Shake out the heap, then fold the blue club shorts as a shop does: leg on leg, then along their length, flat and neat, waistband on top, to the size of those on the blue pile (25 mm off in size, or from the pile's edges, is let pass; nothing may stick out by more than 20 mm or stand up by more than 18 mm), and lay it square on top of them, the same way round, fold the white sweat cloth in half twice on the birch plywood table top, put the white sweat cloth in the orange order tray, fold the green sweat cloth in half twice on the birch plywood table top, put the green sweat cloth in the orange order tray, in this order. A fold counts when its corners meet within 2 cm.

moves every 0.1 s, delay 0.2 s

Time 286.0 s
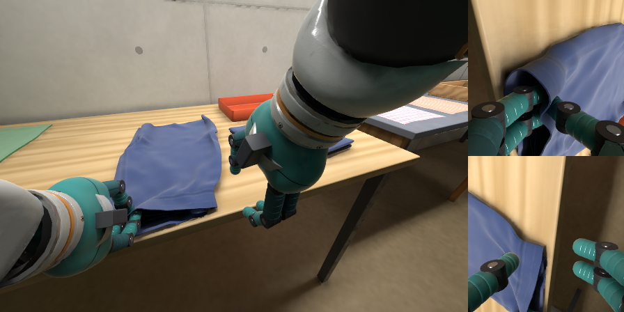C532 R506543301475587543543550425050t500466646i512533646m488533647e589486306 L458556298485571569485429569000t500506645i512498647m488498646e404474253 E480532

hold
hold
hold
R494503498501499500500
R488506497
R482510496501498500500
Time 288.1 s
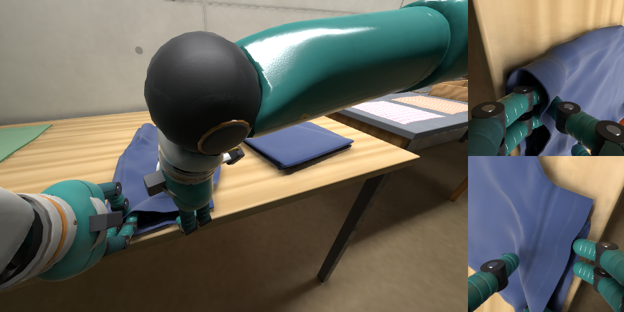C532 R475557307467584543552554434050t500466646i512533646m488533647e564496305 L456558297485571569485429569000t500506645i512498647m488498646e402476251 E480532

hold
hold
R500501500
R500503501
R500503501
R500503500
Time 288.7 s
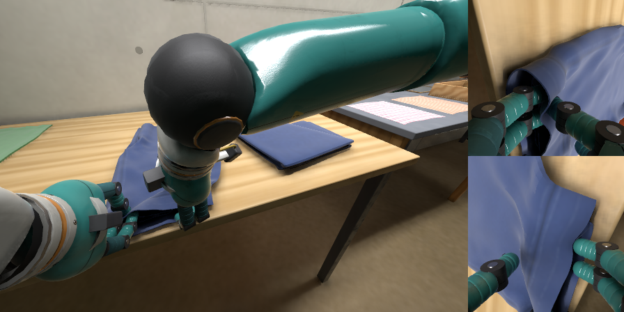C532 R475558307467584543552554434050t500466646i512533646m488533647e564496305 L456558297485571569485429569000t500506645i512498647m488498646e402476251 E480532

hold
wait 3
R500501500
R500502500
R500502500
R500502500
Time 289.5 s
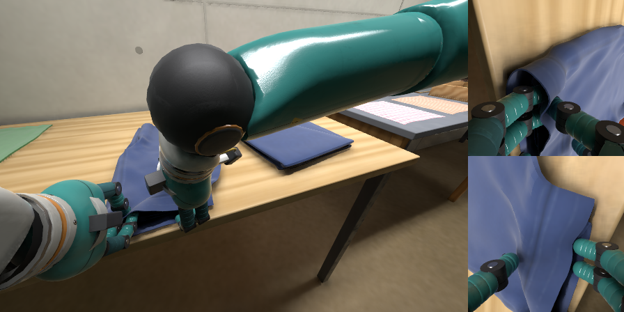C532 R475559307467584543552554434049t500466646i512533646m488533647e564497305 L456558297485571569485429569000t500506645i512498647m488498646e402476251 E480532

Ri500500501
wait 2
L499500500
Ri500502500m500502500 L498499499
L497499499
L496500499
Ri500503500 L495500498
Rm500503501 L494500497
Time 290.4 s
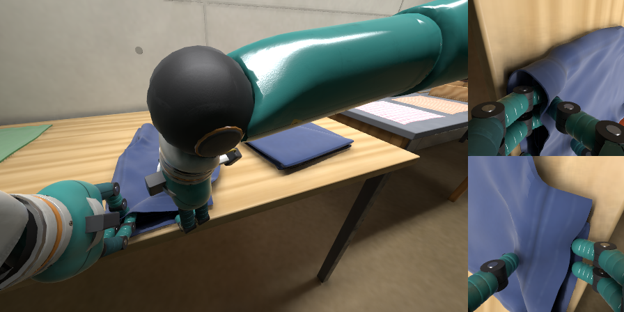C532 R475559307467584543552554434049t500466646i512532647m488532646e564497305 L455558297485571569485429569000t500506645i512498647m488498646e401475251 E480532

L494500497
Ri500503501 L495500498
L496500498
L497500499
L498500499
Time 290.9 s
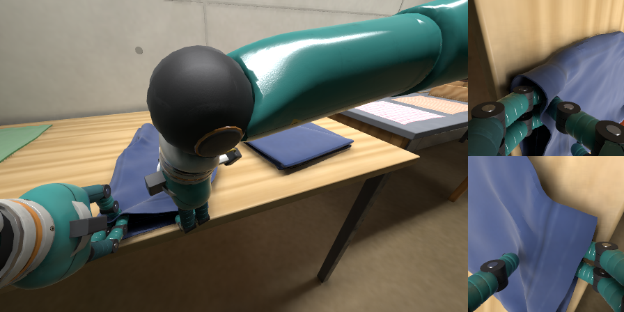C532 R474559307467584543552554434049t500466646i512533647m488533647e564497305 L452557295485571569485429569000t500506645i512498647m488498646e399475249 E480532

hold
Rm500503500
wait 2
Lm500522487
Lt500480487i500517489m500514491
L499500501t500499496i500497496m500496498
Ri500503501 Lt500515500i500482499m500481500
Rm500503501 Lt500519501i500480500m500479501
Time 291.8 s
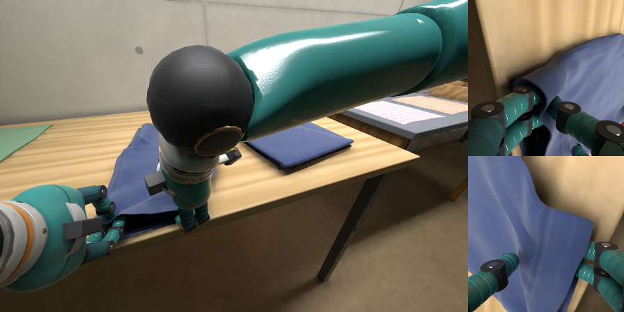C532 R474559307467584543552554434049t500466646i512533647m488533646e564497305 L451558295485571569485429569000t500507643i512494646m488495645e398475248 E480532

Lt500518502i500482501m500481501
Ri500504500 Lt500508501i500492501m500492501
Lt500501500
Lt500499500
Lm500501500
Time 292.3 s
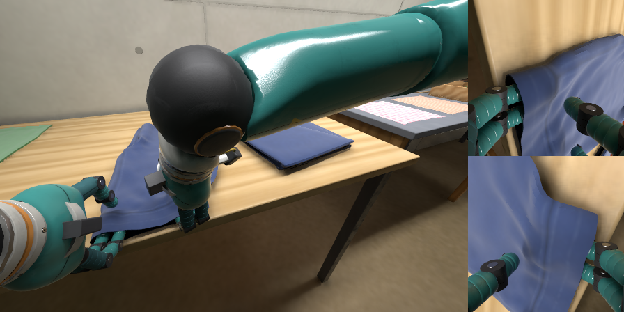C532 R474559307467584543552554434050t500466646i512533646m488533647e564497305 L451558295485571569485429569031t500525645i512476647m488476647e398475248 E480532

L500500501
hold
L500500502
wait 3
R501500499 L500500497
R502499498i500503501 L501500493
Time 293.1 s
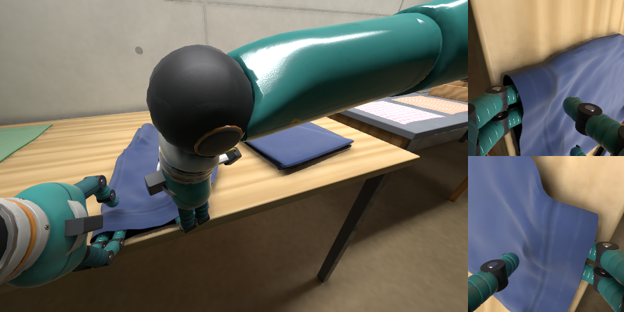C532 R474559307467584543552554434050t500466646i512533646m488533647e564497305 L451557296485571569485429569031t500524645i512476647m488477647e398475248 E480532

R505499493m500503500 L502500490
R508499487 L502500488
R509498486501502500500i500501500 L503500487499500500500
R509497488501504501500i500500499m500499500 L502499489497500499500
R508496489501505501500i500498500m500497500 L502497491496500499500
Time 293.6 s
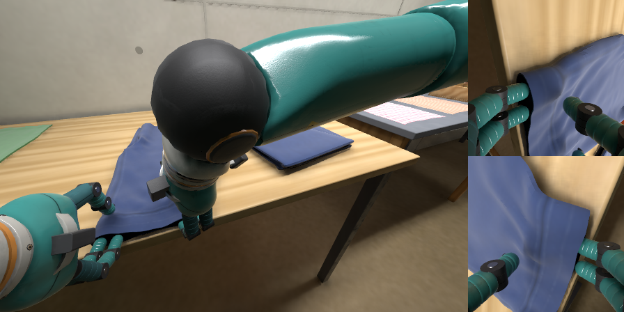C532 R479556304467584544551555434052t500466646i512536647m488536647e568497306 L454556291485571569485430570031t500524645i512476647m488477647e400474249 E480532

R509494491501506501500i500498500 L502496492495500499500
R510493492501506501500i500498500 L502496492495500499500
R511493494501505500500 L502495492495500499500
R509493496501504500500 L501495495496500499500
R506494498501503500500 L501496497
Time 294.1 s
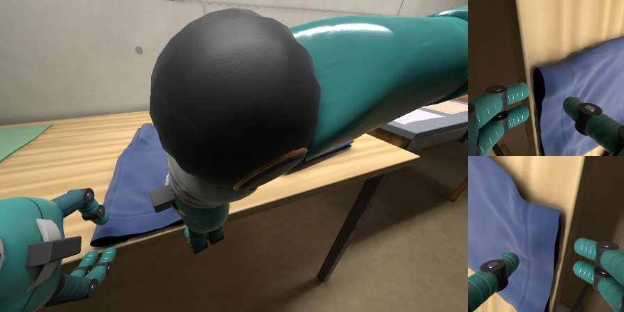C532 R483554298470582549543557430050t500466646i512533647m488533647e567500304 L454555285487578562484437576031t500524645i512476647m488477647e397472247 E480532

R503497499501502500500 L501498498498500500500
L500500500499500500500
hold
hold
Rt500496500i500503500m500504500 Lt500504500i500496500m500496500
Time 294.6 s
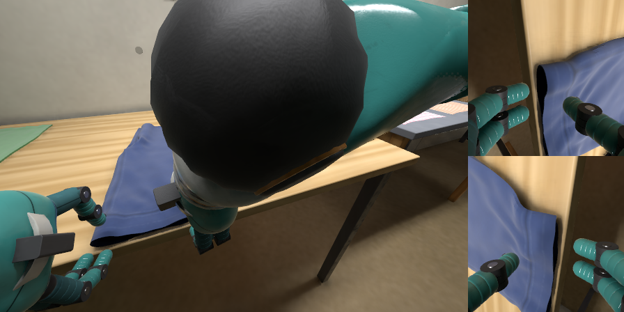C532 R485553298471581550541558430050t500466646i512533647m488533647e567500304 L454554285487579560483438577031t500524645i512476647m488477647e397471247 E480532

R500501501t500488500i500512500m500512500 L500500501t500513500i500487500m500487500
R500502501501501501500t500487500i500512500m500512500 L499501503t500521500i500480499m500479500
R501503502501502501500 L498502505501499500500t500518500i500482499m500481500
R501503502501502501500 L498502505m500488500
R500503502502502501500 L498502504501499501500
R500503502 L498502504501499501500
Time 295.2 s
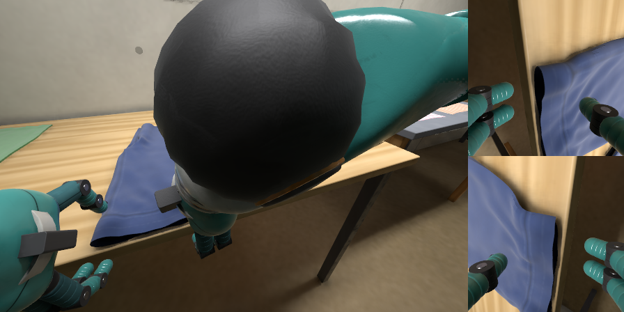C532 R485554299471580552539559429075t500453646i512545647m488545647e567501303 L453555286487578561483438576072t500545645i512456646m488456647e397471247 E480532

R500504502502501501500 L498503504501499500500
R500504503502502501500 L498503505501499500500
R500505502502502501500e498501500 L498503505501499500500
R500505503501502501500 L498503504
R499504503501502501500 L498504504
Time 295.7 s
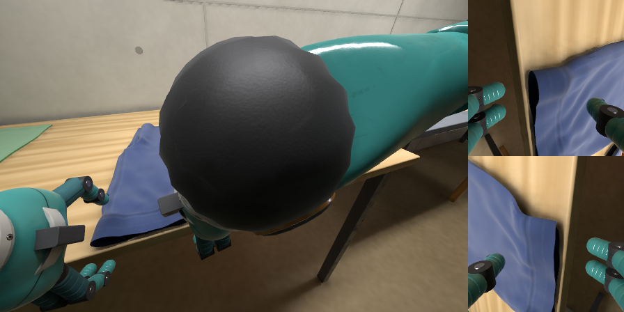C532 R485555300472578555536562430075t500453646i512545647m488545647e567503303 L452556289485577562482436575075t500547645i512455646m488454647e397472248 E480532

R499505503 L498504504
R499505503501500500500 L499504503
R499505503 L499504503
R498505502 L499504503e503500502
R498505503 L499504503
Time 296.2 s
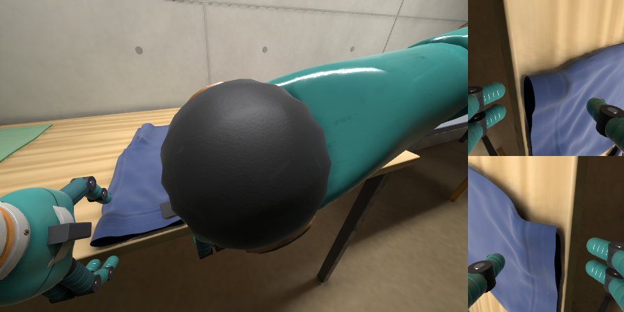C532 R486557303472577557534564431075t500453646i512545647m488545647e568502303 L453557292485577562482436575075t500547645i512455646m488454647e399472249 E480532

R499505503 L499504503
R499505503 L499505502
R499504503 L500504502
R499504503 L500504501
R499505503 L500504501
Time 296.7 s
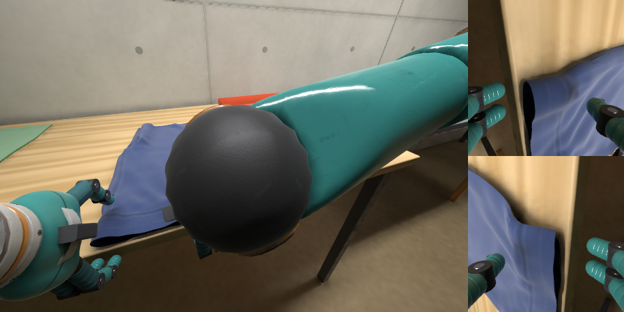C532 R484561303472577557534564431075t500453646i512545647m488545647e567505302 L451561292485577562482436575075t500547645i512455646m488454647e398474248 E480532

R499504502 L499504501
L499502501
hold
hold
R500502500 L500501500
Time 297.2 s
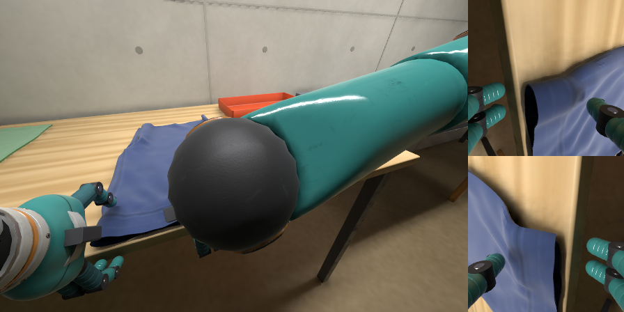C532 R485561305472577557534564431075t500453646i512545647m488545647e568504303 L452561294485577562482436575075t500547645i512455646m488454647e400474249 E480532

R500504500 L500503500
R500505500 L500506500
R500505500 L500506500
R500506500 L500506500
R500506500e499498501 L500506500501499500500
R500505500e497495502 L500506500
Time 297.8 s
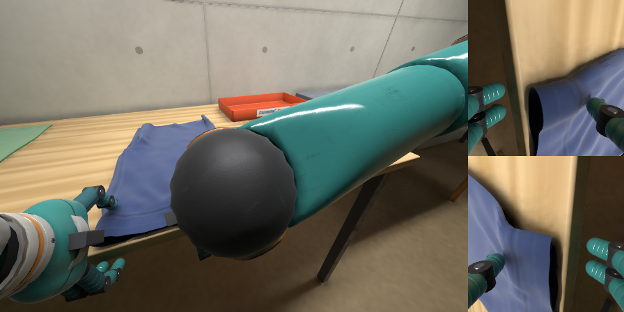C532 R483565304472577557534564431075t500453646i512545647m488545647e567507301 L450564293485577562482436575075t500547645i512455646m488454647e398477248 E480532

R500505500e497494503 L501506499
R500506500e496495503 L501506499
R500506500e496495503 L500506500
R501506500e496495503 L500505501
R500504501e497495502 L500504500
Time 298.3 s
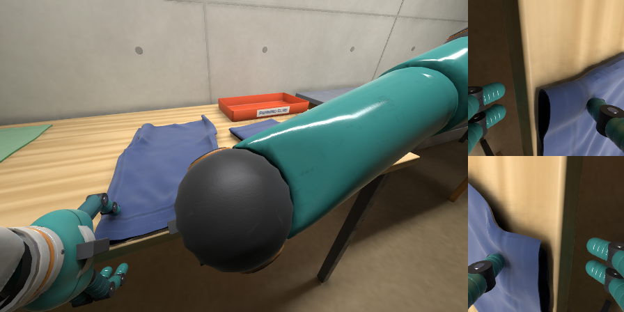C532 R483568304472577557534564431076t500453646i512545647m488545647e565504302 L451568293484576563481435574075t500547645i512455646m488454647e399480248 E480532

R500503500t500501500e498498501 L500503500
R500501500500500500500e499499500
hold
Rt500502500
Rt500503500
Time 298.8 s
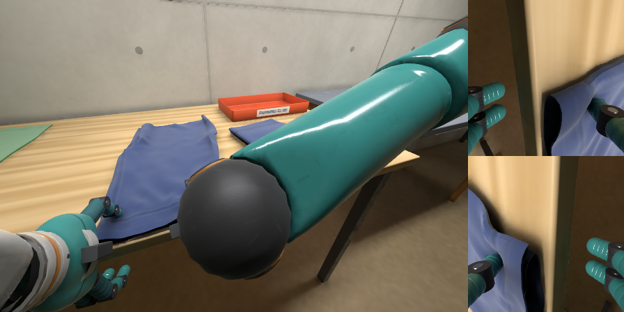C532 R483569304472577558534564431077t500451646i512545647m488545647e564503303 L451569293484576563481435574076t500547645i512455646m488454647e399481248 E480532

R500501500
L500501500
R500502500
L500502500
Rt500503500 L500502500
L500502500
R501501499t500504500 L500502499t500500501
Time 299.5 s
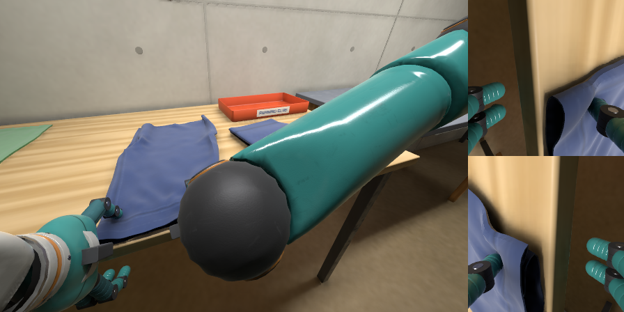C532 R483569304472576558534564431076t500452646i512545647m488545647e564503302 L451570293484576563481435574076t500548645i512455646m488454647e399482248 E480532

R501501497 L501501497
R502501495 L502501495
R502501494 L502501494
R502501493 L503501493t500497500
R503501492t500504500 L503501492t500496500
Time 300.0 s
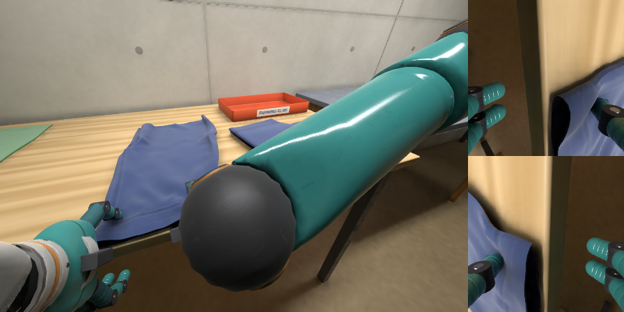C532 R484570303472577558534564431076t500452645i512545647m488545647e564504302 L451570291484576563481435574079t500550646i512455646m488454647e400483248 E480532

R503501491 L503501491t500495500
R503501491 L503501491
R503501491 L503501491t500494500
R503500491t500505500 L503502491
R503501491 L504502490t500494500
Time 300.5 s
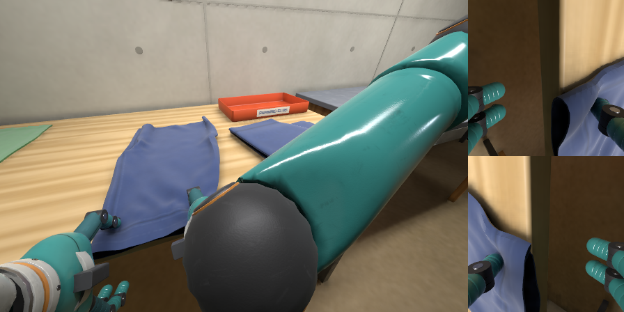C532 R486570298472576558534564431076t500452645i512545647m488545647e562503303 L453570287484576563481435574078t500549646i512455646m488454647e400484248 E480532

R503501491 L504501490t500493500
R502501492t500506500 L503501492t500493499
R502501493 L502502493t500493499
R502501494 L502502493t500493499
R502501496 L501501494
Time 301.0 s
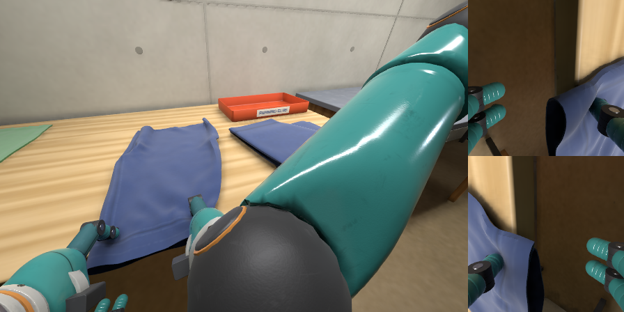C532 R487570294472576558533565431076t500452645i512545647m488545647e560501303 L454570282484576563481435573077t500548645i512455646m488454647e400486248 E480532

R501501497
Rt500507500
hold
Lt500494501
R500501500t500505500i500499500m500499500e490487505 Li500502501m500501500
R498497503t500502500i500495500m500495500e490484506 L499497503t500497501i500506501m500505500
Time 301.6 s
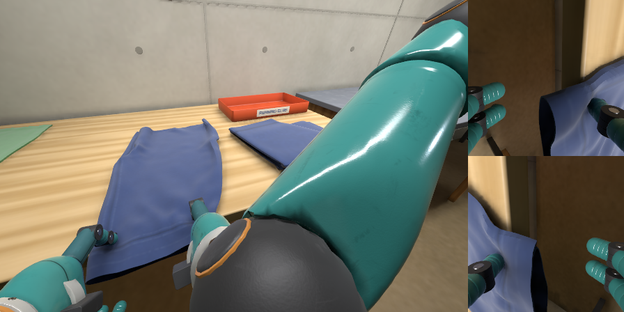C532 R487570293472576558533565431076t500453645i512545647m488545647e559500303 L455570281484576563481435574076t500547645i512455646m488454647e400487248 E480532

R496492507t500501500e497487505 L498491508499500500500t500499500
R495488511i500495500m500495500e501488504 L497487513i500505500m500505500
R494487512t500502500i500499500m500499500e501486504 L497485514499500500500t500499500i500501500m500501500
R494487512t500512499i500493499m500493499 L496485513t500489499i500507499m500507499
R495487511t500505500i500498500m500498500 L496485513t500495500i500502500m500503500
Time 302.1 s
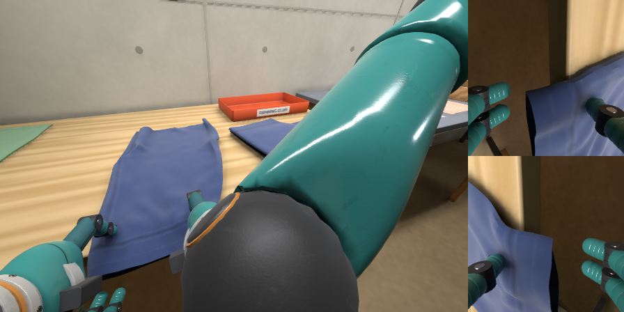C532 R488565297472577558534564431070t500454645i512541647m488541647e558491307 L456565286484577562481436574069t500546645i512460647m488459647e401480249 E480532

R497491507t500501500m500499500 L498490509t500499500m500501500
Rt500500501 L500496504t500500501m500499500
R499500500t500501500 Lt500499500i500499500
hold
Lm500501500
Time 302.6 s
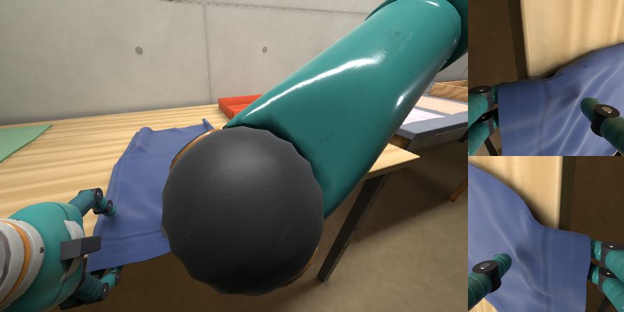C532 R484562300472577558534564431061t500461645i512538647m488538647e557490307 L453561289484577562481436575061t500540646i512462647m488461646e399477248 E480532

hold
Rt500505500i500495500m500495500 Lt500495500i500505500m500505500
hold
Rt500505500i500495500m500495500 Lt500495500i500505500m500505500
Rt500505500i500495500m500495500 Lt500495500i500505500m500505500
Rt500505500i500495500m500495500 Lt500495500i500505500m500505500
Rt500505500i500495500m500495500 Lt500495500i500505500m500505500
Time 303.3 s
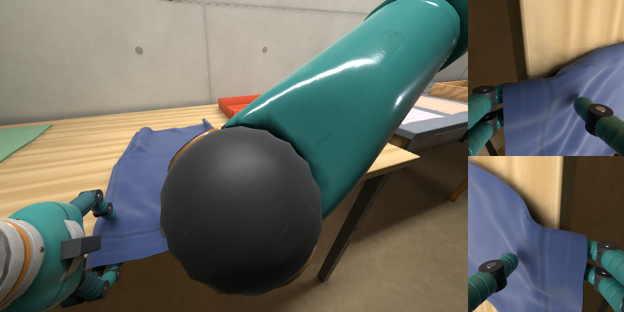C532 R484562300472577558534564431050t500467645i512534647m488533647e557490307 L453561289484577562481436575050t500533645i512467647m488467647e399477248 E480532

Rt500505500i500494500m500494500 Lt500495500i500506500m500505500
Rt500505500i500494500m500494500 Lt500495500i500506500m500505500
Rt500505500i500494500m500494500 Lt500495500i500506500m500505500
Rt500505500i500494500m500494500 Lt500495500i500506500m500505500
Rt500505500i500494500m500494500 Lt500495500i500506500m500505500
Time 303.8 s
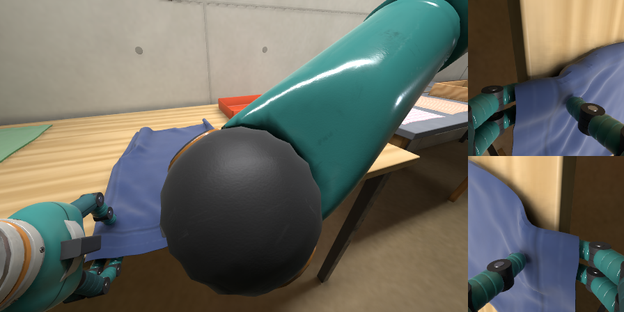C532 R484562300472577558534564431032t500475645i512525647m488524647e557490307 L453561289484577562481436575033t500525645i512475647m488475647e399477248 E480532

Rt500505500i500494500m500494500 Lt500495500i500506500m500505500
Rt500505500i500494500m500494500 Lt500495500i500506500m500505500
Rt500505500i500494499m500494499 Lt500495500i500506499m500505500
Rt500505500i500494499m500494499 Lt500495500i500506499m500505500
Rt500505500i500494500m500494500 Lt500495500i500501500m500505500
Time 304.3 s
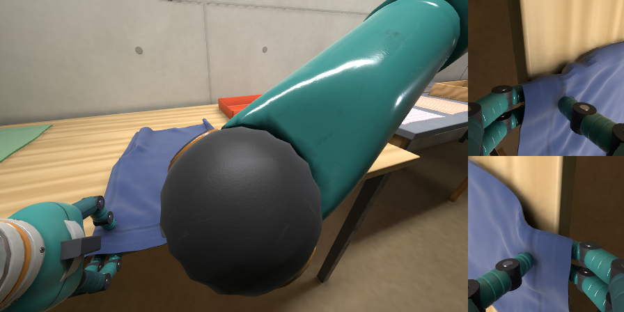C532 R484562300472577558534564431018t500482645i512518647m488516647e557490307 L453561289484577562481436575020t500518645i512482647m488481647e399477248 E480532

Rt500505500i500495500 Lt500495500m500505500
Rt500505500i500495500m500495500 Lt500495500m500505500
Rt500505500i500494500m500494500 Lt500495500m500505500
Rt500505500m500494500 Lt500495500m500505500
Rt500506500i500494500m500494500 Lt500495500m500505500
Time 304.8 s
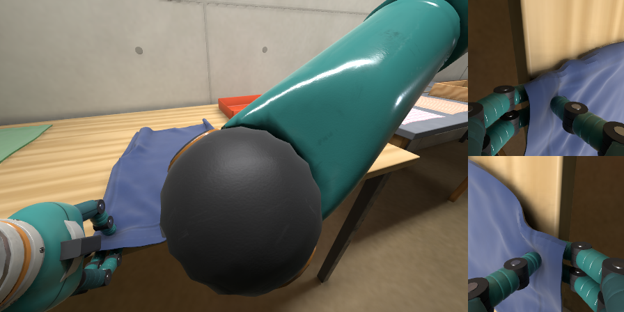C532 R484562300472577558534564431004t500488646i512510647m488509647e557490307 L453561289484577562481436575009t500511646i512483647m488488647e399477248 E480532

Rt500507499i500494499m500493499 L499501501t500494500m500506500
Rt500502499i500493499m500492499 Lt500494499m500506499
Ri500492499 Lt500493499m500507499
Rt500506497i500496498m500494497 Lt500495498i500503499m500505498
Rt500520491i500488494m500486493 Lt500492496i500507498m500508497
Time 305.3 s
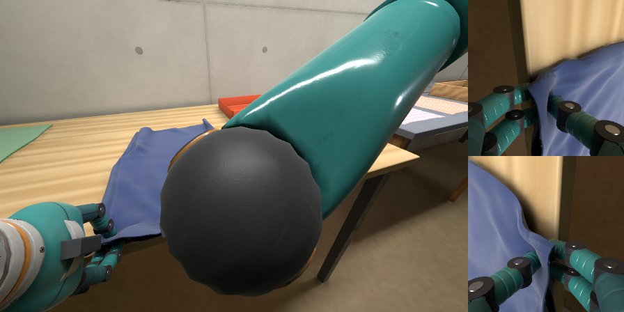C532 R484562300472577558534564431002t500487647i512506648m488506649e557490307 L453561289484577562481436575004t500507647i512482647m488490648e399477248 E480532

Rt500531483i500481488m500478487 Lt500491496
Rt500536478i500475485m500473484
Rt500534478i500476486
Rm500474484 L499500501500500501500
hold
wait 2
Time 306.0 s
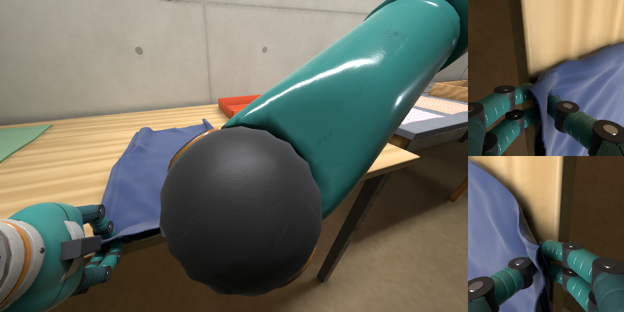C532 R484562300472577558534564431000t500490646i512504646m488505647e557490307 L453561289484577562481436575002t500506646i512483647m488490648e399477249 E480532

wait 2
L499498502
L499497502
L500496501m500509496
L500496501t500491496i500505498m500510496
hold
Lt500490495i500506498m500511496
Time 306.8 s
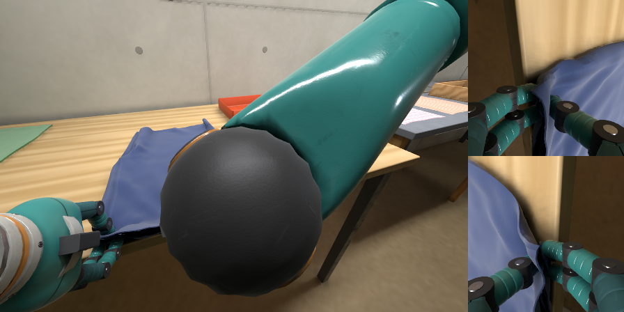C532 R484562300472577558534564431000t500490646i512504646m488505647e557490307 L452560290484577562482436575001t500506646i512485646m488490648e399475248 E480532

Lt500489494i500506498m500512495
Lt500488494i500507498
Lt500487494m500513495
Lt500487493i500508497m500514494
Lt500486493
Lt500485493i500509497m500515494
Lt500484492i500509496
Lm500516493
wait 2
R499494505 L499493504
R497486509 L497486508
R495477514 L495478513
R494471517e504475506 L493472516500501499500i500509497
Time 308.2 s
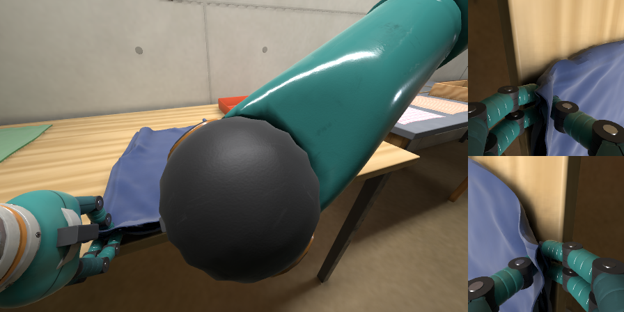C532 R483558302472577557534564431000t500490646i512504646m488505647e557487308 L452555292484577562482436575000t500505646i512487646m488490648e398472248 E480532

R494466519e504470505 L493466519
R493464519e504471504 L493464519
R493462519e504472503 L493462519501500500500
R494463518501501501500e505474502 L493464518502500500500
R494461518503501501500e505474501 L494463518503500501500
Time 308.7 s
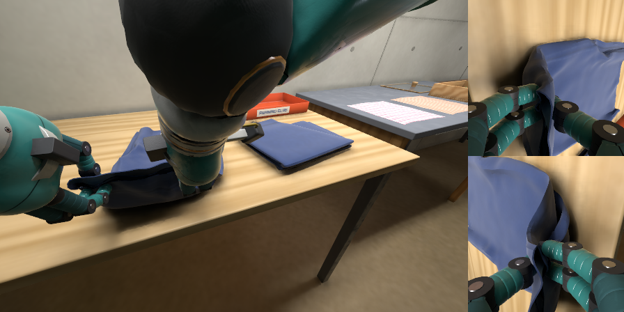C532 R480539312472577558534564431000t500490646i512504646m488505647e560473310 L448537302485577563482436574000t500505646i512487646m488490648e395457245 E480532

R494461518503500501500e505475500 L494462517504500501500
R495462517503500502500e506477499 L495462516504500501500
R495461516503500502500m500474485e505477499 L494462516503499501500
R495460515504500501500e504477498 L495460515503499501500
R495462514503500501500e504479497 L495461513503500501500
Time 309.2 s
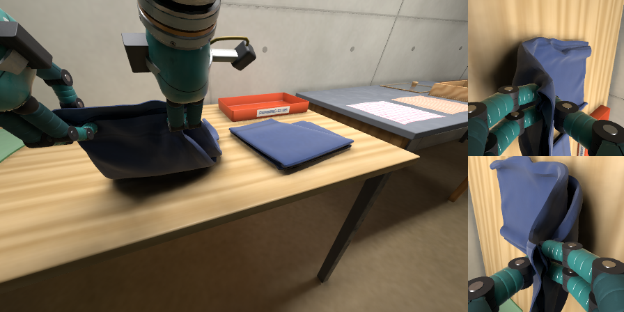C532 R477519321470573562531569434000t500490646i512504646m488505647e563459310 L445518310484572567483431570000t500505646i512487646m488490648e394444240 E480532

R495460514503500502500e504478496 L495459513
R495460513 L496461512502500500500
R496460512 L496461512
R496458512 L496459512
R496458512 L495459511
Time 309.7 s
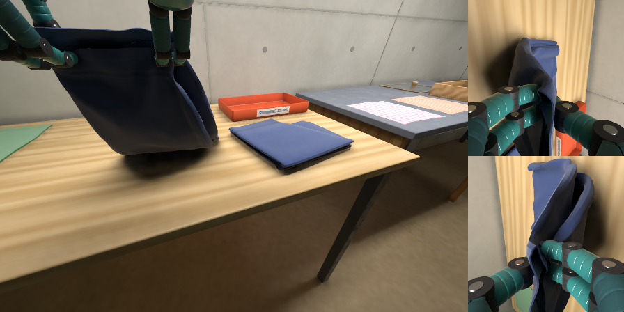C532 R474498328469570564530571437000t500490646i512504646m488505647e565448308 L442496317483570570483428568000t500505646i512487646m488490648e395433235 E480532

R496458511e499478494 L496459510
R496459509e499478493 L496459509e506482492
R497459508501500500500t500533479 L496459508
R498457506 L497457506
R499459505 L498459505
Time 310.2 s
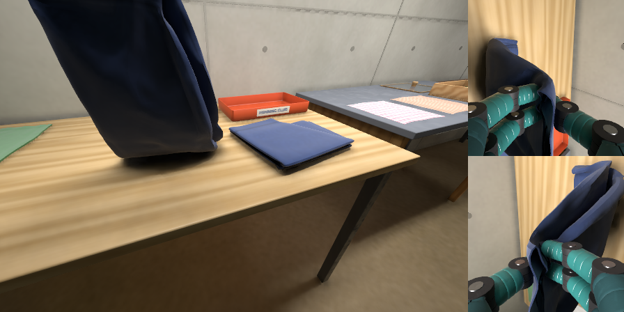C532 R473473335468570564531572437000t500491646i512504646m488505647e566435306 L442472324483570570483428568000t500505646i512487646m488490648e399422231 E480532

R499457504 L499458505
R499457504 L499459504
R499461503 L499463503e509487497
R499467502 L500468502
R500476501 L500475501
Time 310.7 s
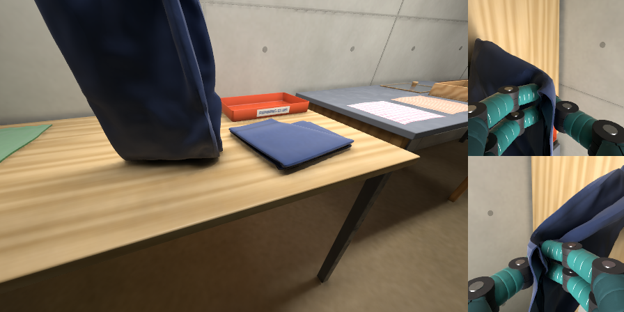C532 R473451337468570564531572437000t500491646i512504646m488505647e564427302 L441450326483570570483428568000t500505646i512487646m488490648e403416229 E480532

R500483500 L500483500
R500491500 L500491500
R500496500
hold
hold
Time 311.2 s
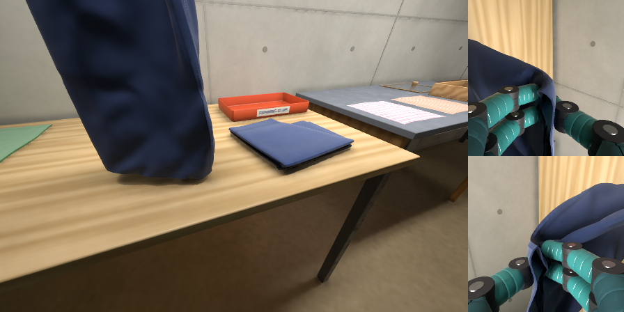C532 R473443337468570564531572437000t500491646i512504646m488505648e563424300 L441442326483570570483428568000t500505646i512487646m488490648e404413228 E480532

hold
hold
R500500500
hold
hold
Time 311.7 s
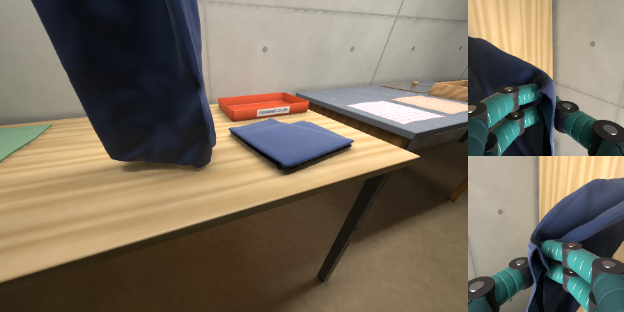C532 R473443337468570565531572438000t500491646i512504646m488505648e563424300 L441442326483570570483428568000t500505646i512487646m488490648e404413228 E480532

hold
hold
hold
hold
hold
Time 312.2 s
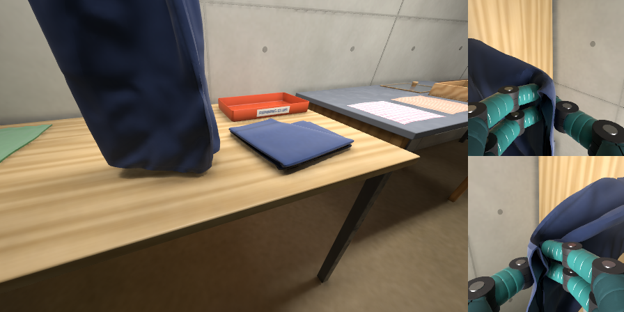C532 R473443337469570565531572438000t500491646i512504646m488505648e563424300 L441442326483570570483428568000t500505646i512487646m488490648e404413228 E480532

hold
hold
hold
hold
hold
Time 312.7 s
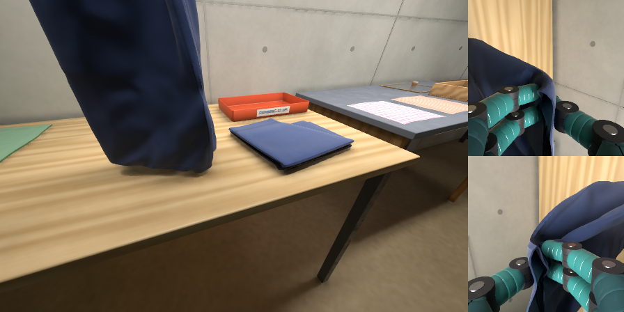C532 R473443337468570565531572438000t500491646i512504646m488506648e563424300 L441442326483570570483428568000t500505646i512487646m488490648e404413228 E480532

hold
hold
hold
Rm500473484
hold
